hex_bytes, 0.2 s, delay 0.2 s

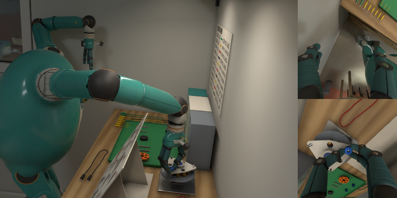R 123 590 1023, 0 100 0, -83 0 -56, 11, tips 0 -14 145, 12 16 147, -12 13 146. L -315 392 1761, 0 100 0, 34 0 -94, 126, tips 0 75 145, 12 -74 147, -12 -74 147. Base. Camera 691, 2 31 95, 100 -7 0

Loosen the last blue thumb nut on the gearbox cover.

7F480E7FF7FF8012A5FFF800800800800800800800800800800800800800800800000800800800800800800800800800800800800
